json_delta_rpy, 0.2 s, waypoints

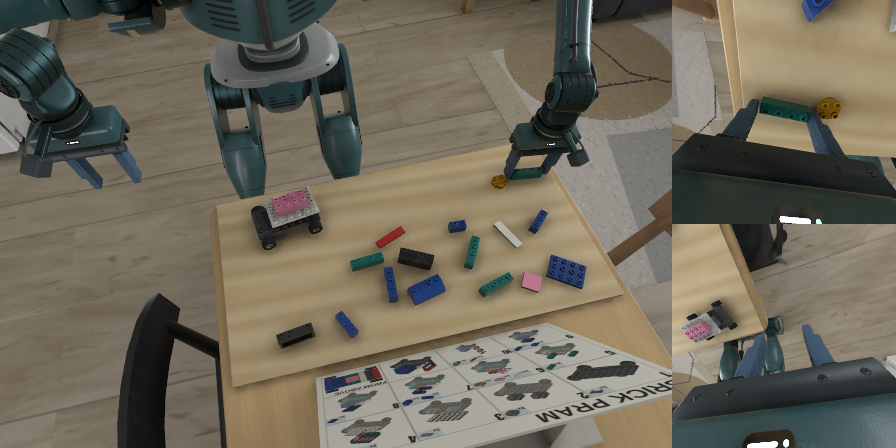R 340 -271 242, 0 0 -100, -2 -100 0, 50. L 321 487 28, 0 0 -100, -11 -99 0, 68. Base. Camera 793 21 752, -50 5 -86, 18 98 -4

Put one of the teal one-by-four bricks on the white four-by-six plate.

{"left": {"position": {"x": 0.0, "y": 0.0, "z": 0.1}, "grip": 0.48}, "base": {"forward": 0.2, "left": -0.1, "turn_left": 0.0}}
